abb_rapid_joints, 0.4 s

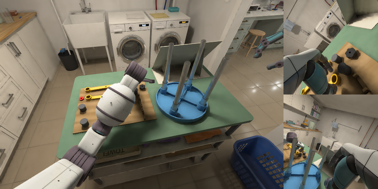R joints 68 75 -28 97 115 -61 -24, 698 -434 352, 11 38 -92, 75 57 33, 41, tips 21 27 153, 30 88 155, 6 89 154. L joints 54 9 -25 99 -16 -99 26, 780 162 54, -5 30 -95, -96 -27 -4, 41, tips 21 -27 153, 29 -88 154, 5 -89 154. Torso joints 475. Base. Head 6 46. Camera 199 8 618, 69 7 -72, 10 -99 0
T_ROB_R: MoveAbsJ [67.5,74.8,-27.7,96.7,115.0,-61.1,-24.0], vmax, fine, tool0;
T_ROB_R: g_MoveTo 40.6;
T_ROB_R: Set_thumb [21.4,27.4,153.3];
T_ROB_R: Set_index [29.7,88.2,154.6];
T_ROB_R: Set_middle [5.9,88.6,154.3];
T_ROB_L: MoveAbsJ [53.5,9.3,-24.9,98.9,-15.6,-99.4,26.3], vmax, fine, tool0;
T_ROB_L: g_MoveTo 40.7;
T_ROB_L: Set_thumb [21.5,-27.5,153.0];
T_ROB_L: Set_index [29.5,-88.3,154.4];
T_ROB_L: Set_middle [5.4,-88.9,154.2];
Set_torso [475.3];
Set_base [0.0,0.0,0.0];
Set_head [5.8,45.8];

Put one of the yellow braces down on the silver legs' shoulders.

T_ROB_R: MoveAbsJ [67.4,74.8,-27.7,96.6,115.1,-61.1,-24.2], vmax, fine, tool0;
T_ROB_R: Set_thumb [21.6,27.4,153.3];
T_ROB_R: Set_index [29.7,88.0,154.2];
T_ROB_R: Set_middle [5.9,88.2,154.4];
T_ROB_L: MoveAbsJ [53.4,11.9,-28.0,97.8,-13.3,-97.7,30.3], vmax, fine, tool0;
T_ROB_L: g_MoveTo 40.8;
T_ROB_L: Set_thumb [21.6,-27.6,153.0];
T_ROB_L: Set_index [29.4,-88.0,154.4];
T_ROB_L: Set_middle [5.4,-88.5,154.1];
